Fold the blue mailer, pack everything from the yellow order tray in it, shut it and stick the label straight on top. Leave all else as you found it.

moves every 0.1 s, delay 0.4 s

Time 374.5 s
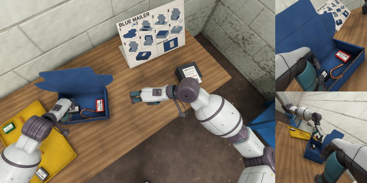C571 R506701305466594504407465510059t521518653i530598654m506598654e631689233 L408720293499600501486501401008t524462634i526422635m509446593e353689167

L467502471499502500500
L467502471499502500500
L467502471
L468501471500501500500
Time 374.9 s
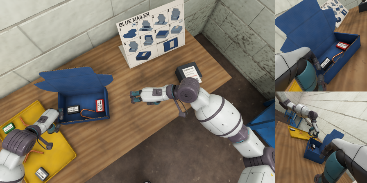C571 R506702305466594504407465510059t521518653i530598654m506598654e631689233 L394720280500600501483501401008t524462634i526422635m509446593e345683150

L469502470500502500500
L468502471
L466501472499502499500
L467503473
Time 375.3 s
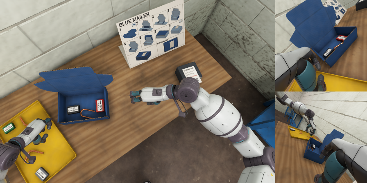C571 R506702305466594504407465510059t521518653i530598654m506598654e631689233 L380721268499600501481501402008t524462634i526422635m509446593e340675133

L470512476500501500500
L476523479
L483530483e500493486
L489530489
